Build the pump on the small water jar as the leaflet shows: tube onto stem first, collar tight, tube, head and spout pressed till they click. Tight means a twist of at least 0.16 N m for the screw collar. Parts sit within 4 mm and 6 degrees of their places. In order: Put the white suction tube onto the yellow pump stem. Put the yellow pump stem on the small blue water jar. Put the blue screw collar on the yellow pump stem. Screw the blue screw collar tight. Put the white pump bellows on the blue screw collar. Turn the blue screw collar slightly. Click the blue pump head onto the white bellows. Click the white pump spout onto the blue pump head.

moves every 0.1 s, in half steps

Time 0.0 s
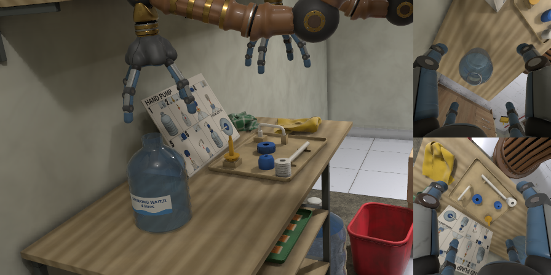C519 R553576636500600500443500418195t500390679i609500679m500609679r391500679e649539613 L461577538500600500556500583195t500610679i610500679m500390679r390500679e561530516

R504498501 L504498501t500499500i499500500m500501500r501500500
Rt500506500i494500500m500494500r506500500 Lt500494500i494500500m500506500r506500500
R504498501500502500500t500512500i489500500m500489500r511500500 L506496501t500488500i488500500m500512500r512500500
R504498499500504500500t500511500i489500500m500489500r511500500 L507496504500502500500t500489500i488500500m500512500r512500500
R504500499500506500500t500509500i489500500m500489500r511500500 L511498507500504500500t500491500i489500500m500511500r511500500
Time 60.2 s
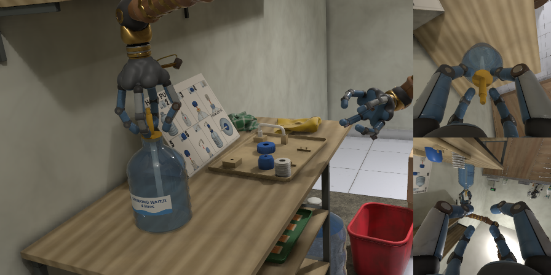C519 R605617597423497436551438441060t500460679i540500679m500539679r460500679e714539602 L456589529500600500599500489063t500542679i541500679m500459679r459500679e527491458

L506474499504500509500t500514500i515500500m500485500r485500500
L504468499506500510500e509492473
L504460499506500510500e507488473
L504450499504500507500e506486475
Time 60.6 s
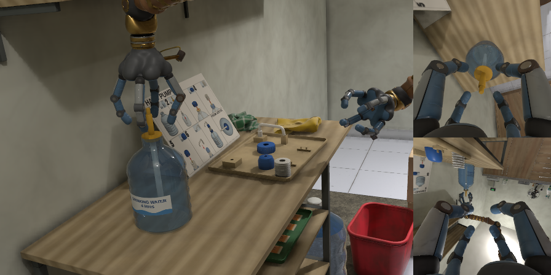C519 R605617597423497436551438441060t500460679i540500679m500539679r460500679e714539602 L456583529493600503599507489090t500555679i555500679m500445679r445500679e530489451

L506436501505500505500e502482476
L506430499503500505500e500478475
L512446501501496504500
L519466507502492500500
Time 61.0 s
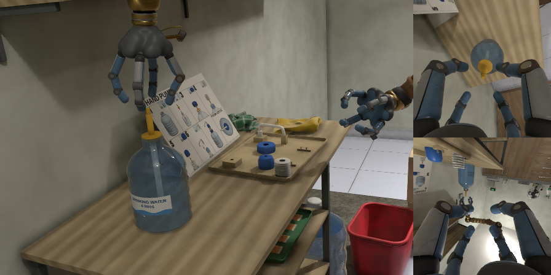C519 R605617597423497436551438441060t500460679i540500679m500539679r460500679e714539602 L457569529488599506599512491092t500556679i555500679m500444679r444500679e531485445

L538482522502488499500
L558490541500484498500
L575494557499482496500e502520519
L580496567501482496500e498522526
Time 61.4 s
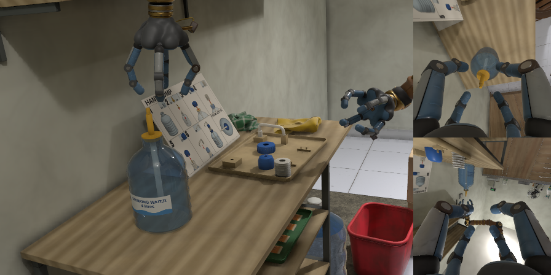C519 R605617597423497436551438441060t500460679i540500679m500539679r460500679e714539602 L468566538489599506599511502092t500556679i555500679m500444679r444500679e533489446

L575498572501482496500e498526534
L568498574501482496500e493528546
R502500500 L557500571499482496500e490526551
L552504572499482496500e488526557
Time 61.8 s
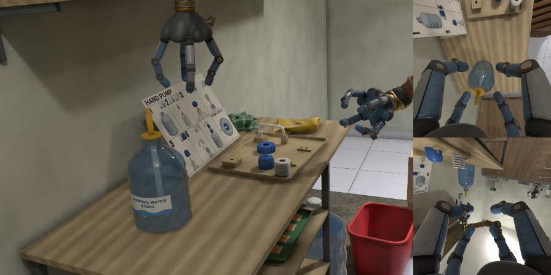C519 R605617597423497436551438441060t500460679i540500679m500539679r460500679e714539602 L483566554491599505598508517092t500556679i555500679m500444679r444500679e532495455

L547506569499480498500e492526558
L547508567500480498500e494526558
L547510567501482496500e496526559
L549512568501482496500e497526561
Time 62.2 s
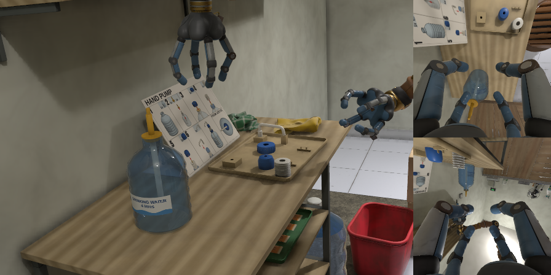C519 R605617597423497436551438441060t500460679i540500679m500539679r460500679e714539602 L493568569493600503595506532092t500556679i555500679m500444679r444500679e531501468

L551514568499482498500e501524564
L549514568499482498500e501524564
L549516568500482498500e503524564
L547518567500480498500e507522564
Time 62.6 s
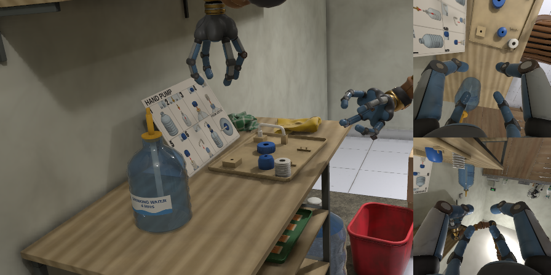C519 R605617597423497436551438441060t500460679i540500679m500539679r460500679e714539602 L504572584495600501589504545092t500556679i555500679m500444679r444500679e531507482

L547518567500480498500e509520566
L548520565500482498500e511520564
L548520563500482498500e513520563
L546520563500482498500e514516561
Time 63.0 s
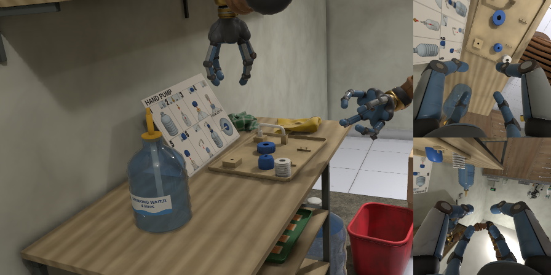C519 R605617597423497436551438441060t500460679i540500679m500539679r460500679e714539602 L514577599497600500581502559092t500556679i555500679m500444679r444500679e533511497

L546522563500482498500e514514561
L546522565502482499500e516512562
L548522565502482499500e518510562
L548520563500484498500e517506564
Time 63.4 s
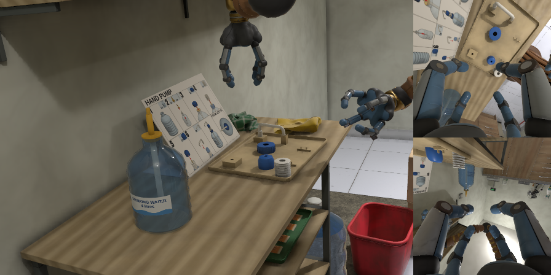C519 R605617597423497436551438441060t500460679i540500679m500539679r460500679e714539602 L522582613499600500573501569092t500556679i555500679m500444679r444500679e537514511

L545520562502486500500e516504562
L539520559502488500500e515502557
L536520554502488500500e514500553
L533520549502490500500e515498549
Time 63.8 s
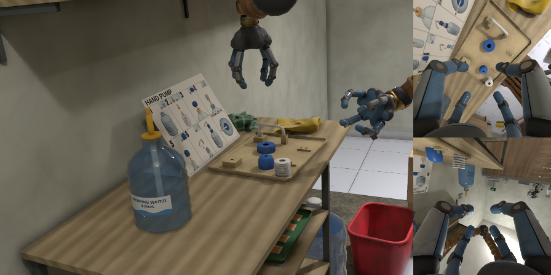C519 R605617597423497436551438441060t500460679i540500679m500539679r460500679e714539602 L533587628500600499564501577092t500556679i555500679m500444679r444500679e540514525

L528518544504492501500e514498545
L524518539502492500500
L519516531502494500500
L517512525501496502500
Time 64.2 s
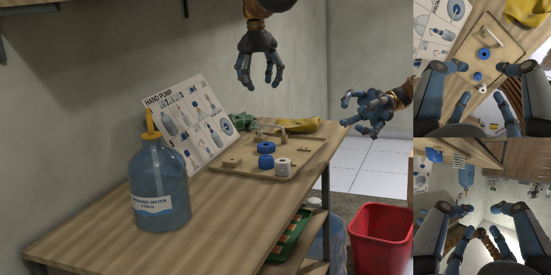C519 R605617597423497436551438441060t500460679i540500679m500539679r460500679e714539602 L538591637501600499559501581092t500556679i555500679m500444679r444500679e543513534

L514510518501496502500
L511508515502496500500
L506506508
L503502503
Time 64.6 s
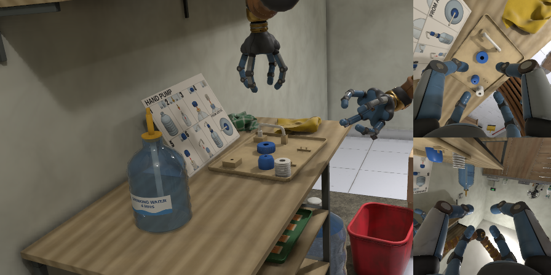C519 R605617597423497436551438441060t500460679i540500679m500539679r460500679e714539602 L540594642500600499557501582092t500556679i555500679m500444679r444500679e545513538

L502498500502500500500
hold
hold
hold
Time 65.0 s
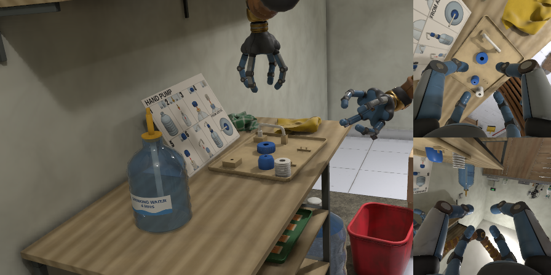C519 R605617597423497436551438441060t500460679i540500679m500539679r460500679e714539602 L540594642500600500557500582092t500556679i555500679m500444679r444500679e545513538

hold
hold
L499500494
hold
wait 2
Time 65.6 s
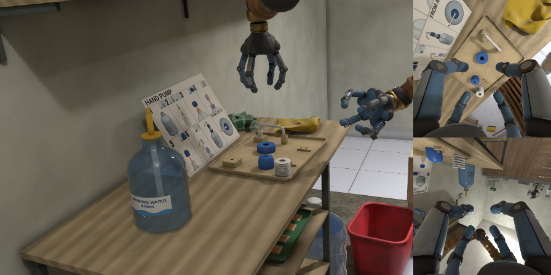C519 R605617597423497436551438441060t500460679i540500679m500539679r460500679e714539602 L540594642500600500557500582092t500556679i555500679m500444679r444500679e545513538

R500498498
Re502502509 L500502498
Re510504517 L500506498e495502503
Re520508521 L501512496e495510503
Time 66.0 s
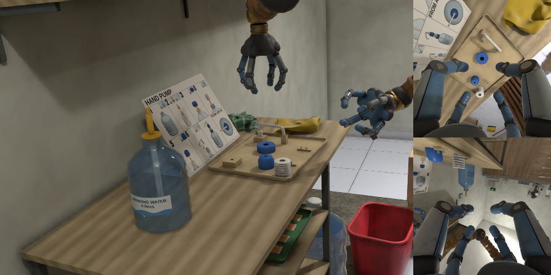C519 R605617597423497436551438441060t500460679i540500679m500539679r460500679e715539604 L540596642500600500557500582092t500556679i555500679m500444679r444500679e545514538

Re524510527 L499516496e498516501
Re530510530 L500520498e499520504
Re531512534 L500522498e499524504
R503496497e532514537 L500526498e500530502
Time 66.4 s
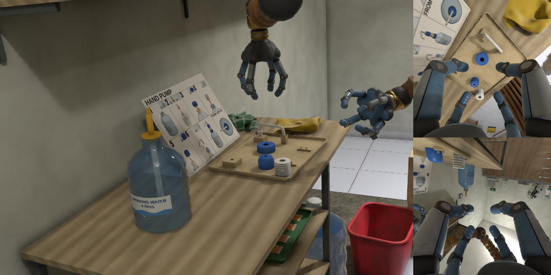C519 R605617597423497436551438441060t500460679i540500679m500539679r460500679e722542611 L540601642500600500557500582092t500556679i555500679m500444679r444500679e545519538

Re532516537 L500530498e500532502
R500498498e530518538 L501534496e499536504
Re528520538 L501536496e500538502
Re528520538 L500538498e500538502
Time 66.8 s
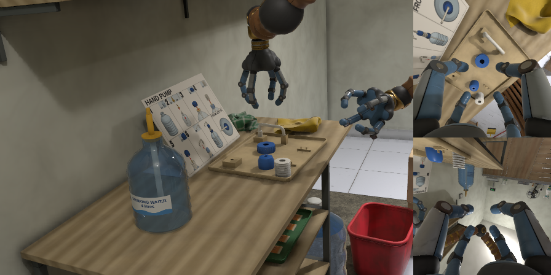C519 R605617597423497436551438441060t500460679i540500679m500539679r460500679e730545619 L540609642500600500557500582092t500556679i555500679m500444679r444500679e545527538

Re526518537 L500540498e499538504
Re522518536 L501542496e501538502
Re520518536 L499540496e501538502
Re519520533 L499540498e501538502
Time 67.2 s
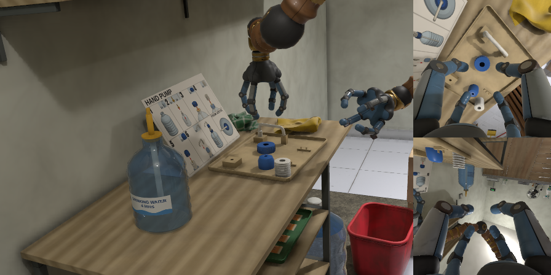C519 R605617597423497436551438441060t500460679i540500679m500539679r460500679e736549628 L540619642500600500557500582092t500556679i555500679m500444679r444500679e545536538

Re517520531 L500540498e501538504
Re516520529 L501538496e501538502
Re514520528 L501536496e500538502
Re514520526 L501534496e498538501
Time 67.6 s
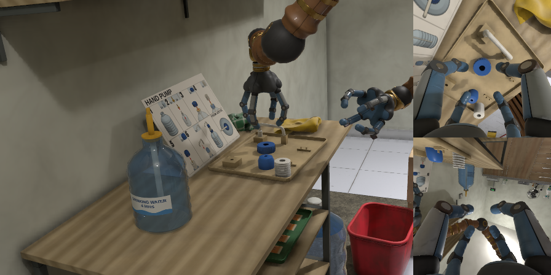C519 R605617597423497436551438441060t500460679i540500679m500539679r460500679e740552635 L540628642500600500557500582092t500556679i555500679m500444679r444500679e545545538

Re513522524 L500532498e497536503
Re511520521 L500528498e497534503
Re508516518 L500524498e499528504
Re503512513 L501520496e500520502
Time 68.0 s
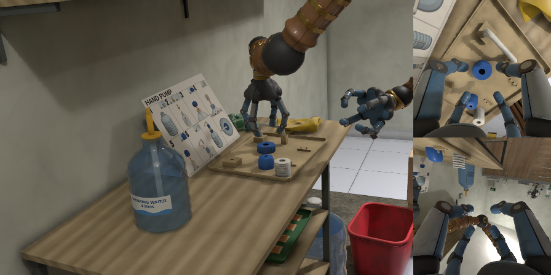C519 R605616597423497436551438441060t500460679i540500679m500539679r460500679e743556640 L540634642500600500557500582092t500556679i555500679m500444679r444500679e545552538

R501502496e502510511 L501516496e500514502
Re500510508 L500510498e499512504
L500506498
hold
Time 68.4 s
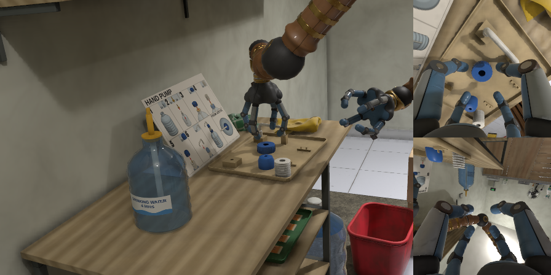C519 R605617597423497436551438441060t500460679i540500679m500539679r460500679e744558641 L540637642500600500557500582092t500556679i555500679m500444679r444500679e545555538

hold
hold
R500500498 L501500496500502500500t500496500i497500500m500503500r503500500
L500498498500506500500t500496499i495500499m500504499r505500499
L500498498500512500500t500488497i483500496m500517496r517500496
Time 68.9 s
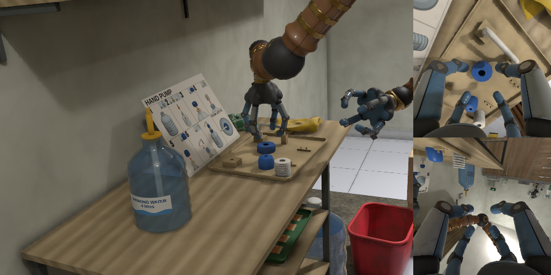C519 R605617597423497436551438441060t500460679i540500679m500539679r460500679e744558641 L540637642500600500558500581087t500553679i553500679m500446679r446500679e544555538

L500500498500516500500t500498500i499500500m500501500r502500500
L499502496500522500500t500491498i489500497m500511497r511500497
L499502496500526500500t500504501i506500502m500494502r494500502
L501504496500528500500
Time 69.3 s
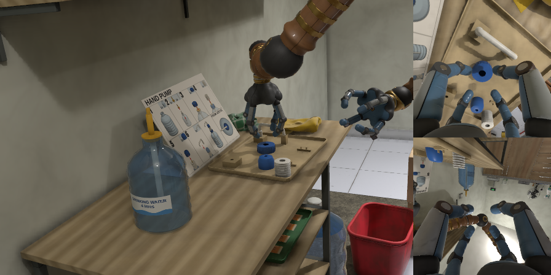C519 R605617597423497436551438441060t500460679i540500679m500539679r460500679e744558641 L540637642500600500571501570071t500545677i544500677m500455677r456500677e543554538

L501506496500528500500
L500506498502526500500e489490503
L500506498502526499500
L499508498500528498500
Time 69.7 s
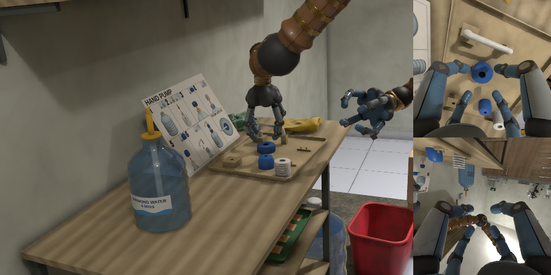C519 R605617597423497436551438441060t500460679i540500679m500539679r460500679e744558641 L540639642500600500584500554082t500551678i550500679m500449679r450500679e542553538

L499512496500528500500
L500520498500526500500
L500530498500526500500
L500538498500524500500
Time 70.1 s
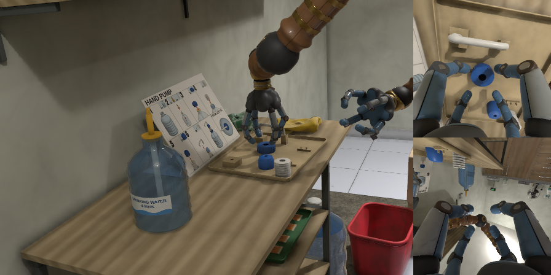C519 R605617597423497436551438441060t500460679i540500679m500539679r460500679e744558641 L540644642500600500594500534082t500551678i551500679m500449679r449500679e542552540

L502542499502518500500e505500512
L503532497502512500500
L501518496500508500500
hold
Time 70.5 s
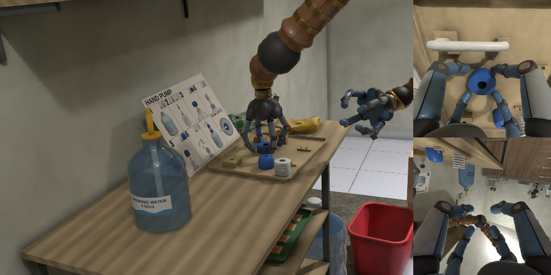C519 R605617597423497436551438441060t500460679i540500679m500539679r460500679e744558641 L540651642500600500597500524082t500551678i551500679m500449679r449500679e543552541

hold
hold
Lt500496500i495500500m500504500r505500500
hold
Lm500505500r505500500
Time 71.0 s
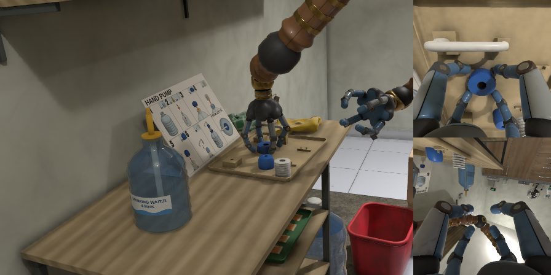C519 R605617597423497436551438441060t500460679i540500679m500539679r460500679e744558641 L540651642500600500597500524077t500548678i548500679m500451679r452500679e543552541

Lt500496500i495500500m500504500r505500500
Lt500496500i495500500m500504500r505500500
Lm500504500r505500500
Lt500496500i495500500m500504500r505500500
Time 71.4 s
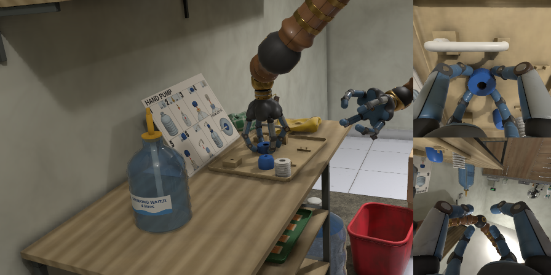C519 R605617597423497436551438441060t500460679i540500679m500539679r460500679e744558641 L540651642500600500597500524068t500543678i542500679m500456679r458500679e543552541

Lt500496500i495500500m500504500r505500500
Li495500500m500504500r505500500
Lt500496501i500499500m500505500r500500499
Lt500501500i498500499m500501500r502500499
Lt500495498i490500496m500508497r511500496
Lt500490495i481500493m500517493r520500493
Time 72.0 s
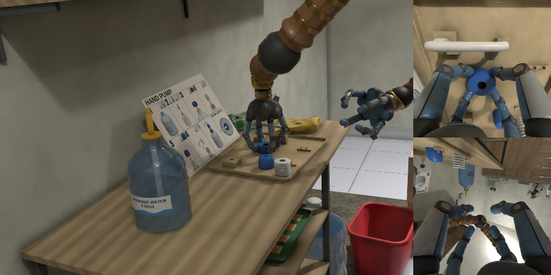C519 R605617597423497436551438441060t500460679i540500679m500539679r460500679e744558641 L540651642500600500597500524061t500540679i540501679m500459679r460500679e543552541

L500500498t500485494i476499490m500522491r525500490
Lm500521491
Lr523500490
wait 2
L501494496
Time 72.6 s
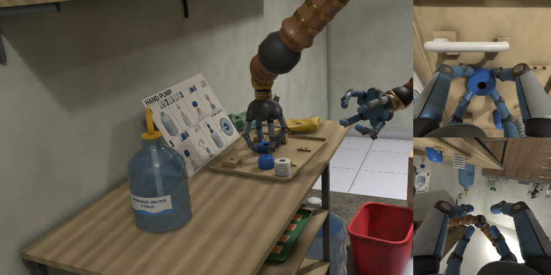C519 R605617597423497436551438441060t500460679i540500679m500539679r460500679e744558641 L540652642500600500597500524058t500538678i539501679m500461678r462500679e543552542

L501488496
L501482496
L499478498
L499470498
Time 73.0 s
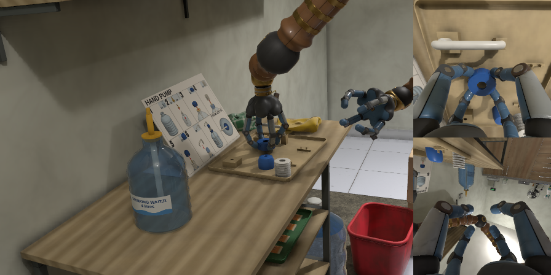C519 R605617597423497436551438441060t500460679i540500679m500539679r460500679e744558641 L540647642500600500597500524058t500538678i539501679m500461678r462500679e542552540

L500462498
L500452498
L500446498e482482498
L499442498500498500500e480480499
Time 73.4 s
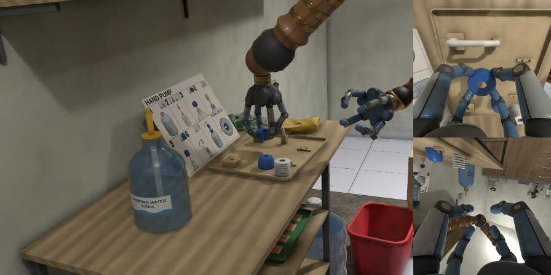C519 R605617597423497436551438441060t500460679i540500679m500539679r460500679e744558641 L540637642499600500597501524058t500538678i539501679m500461678r462500679e539550539

L499442496500496500500e482484498
L496440491500490500500
L490436483500484500500
L484434471500482500500
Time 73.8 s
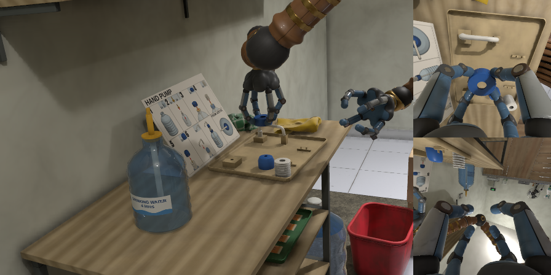C519 R605617597423497436551438441060t500460679i540500679m500539679r460500679e744558641 L538623639499600501595501533058t500538678i539501679m500461678r462500679e535548535

L477436459500482500500e480492464
L469436449502480500500e476492455
L463436440500480500500e478496447
L461440433500482500500e482498446
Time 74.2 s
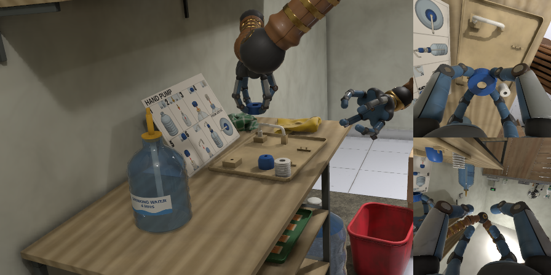C519 R605617597423497436551438441060t500460679i540500679m500539679r460500679e744558641 L532610630498600502589501545058t500538678i539501679m500461678r462500679e530547524

L459444430500480502500e485498445
L456446426500480502500e487496443
L452444425498482500500e484490440
L449446424498480500500e462462435
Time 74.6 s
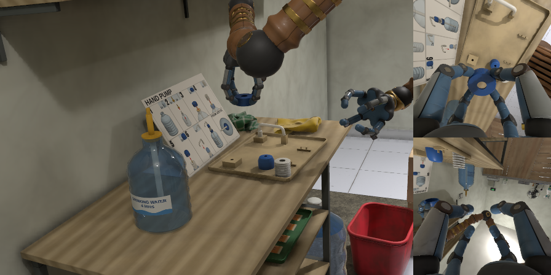C519 R605617597423497436551438441060t500460679i540500679m500539679r460500679e744557641 L522597614497600503582501557058t500538678i539501679m500461678r462500679e527547509

L447450421500480500500e448438428
L447452421500480500500e458444428
L450456426500480500500e465444434
L453460429500478500500e476454439
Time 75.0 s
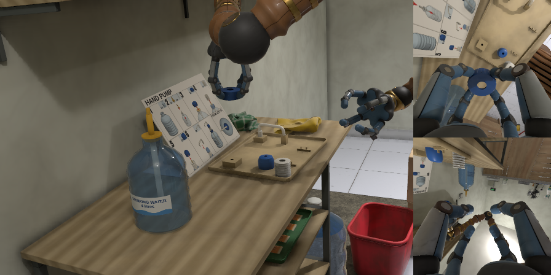C519 R605617597423497436551438441060t500460679i540500679m500539679r460500679e744558641 L509586595495600503570501571058t500538678i539501679m500461678r462500679e518535492

L457460432500474500500e493478443
L458462434502472500500e504492450
L454462433502470500500e495474445
L451460432502470500500e488456439
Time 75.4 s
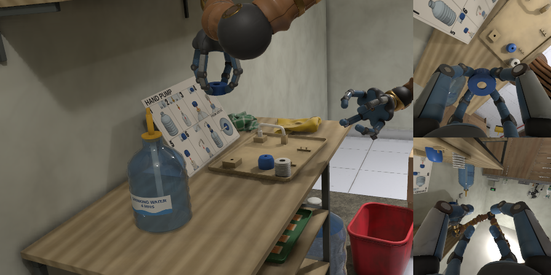C519 R605617597423497436551438441060t500460679i540500679m500539679r460500679e744558641 L501578582494600504555500583058t500538678i539501679m500461678r462500679e518530478

L451462430502470500500e498466442
L452464429502470499500e508484449
L453466431502470499500e511492453
L451470430502470500500e513494456
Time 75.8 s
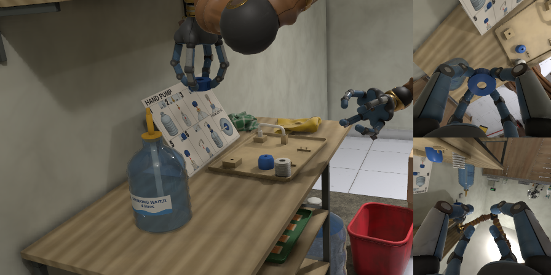C519 R605617597423497436551438441060t500460679i540500679m500539679r460500679e744558641 L488570565493600505532497595058t500538678i539501679m500461678r462500679e519525465

L451474430501470502500e512492458
L449480430501470502500e514494460
L447486431502470500500e515498464
L448490434502472500500m499521491r522501490e514498468
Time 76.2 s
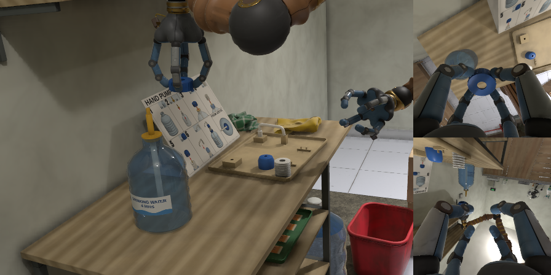C519 R605617597423497436551438441060t500460679i540500679m500539679r460500679e744558641 L476566549492600505508496600058t500538678i539501679m500461678r462500679e523524456

L451492439502476500500e513496472
L456496446502480500500e509496480
L458500453500482500500e506496485
L460502460500484500500e504496491
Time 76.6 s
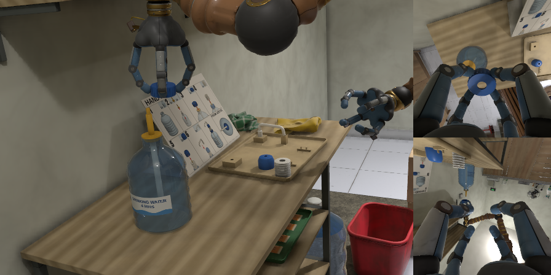C519 R605617597423497436551438441060t500460679i540500679m500539679r460500679e744558641 L465566537492600505493494600058t500538678i539501679m500461678r462500679e526524450

L463502464500486502500e504496493
L470502470500488502500e501496494
L475500475500490500500e499496496
L480500479502494500500
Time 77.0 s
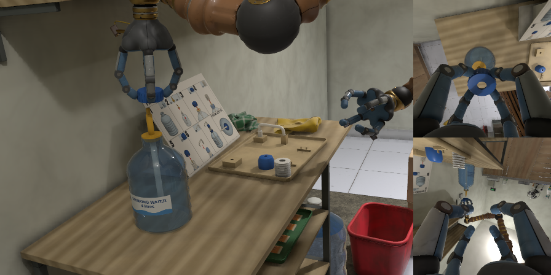C519 R605617597423497436551438441060t500460679i540500679m500539679r460500679e744558641 L458567531491600505484494599058t500538678i539501679m500461678r462500679e526523449

L485502484501494502500
L492502490
L497500495
hold
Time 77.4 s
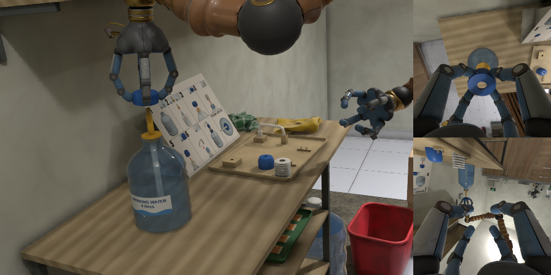C519 R605617597423497436551438441060t500460679i540500679m500539679r460500679e744558641 L456567529491599505482493598058t500538678i539501679m500461678r462500679e527523448

hold
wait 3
L504498501
L506498501
hold
